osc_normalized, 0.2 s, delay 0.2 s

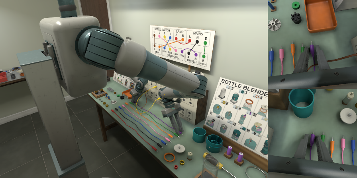R 528 -185 837, 0 -50 -86, -100 0 0, 27. L 528 313 836, 0 50 -86, 100 0 0, 23. Camera -159 -741 1592, 49 74 -45, 81 -58 -7

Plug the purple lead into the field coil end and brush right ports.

[0.000, 0.001, -0.004, 0.000, 0.000, 0.000, 0.59, 0.000, 0.000, 0.000, 0.000, 0.000, 0.000, 0.65]
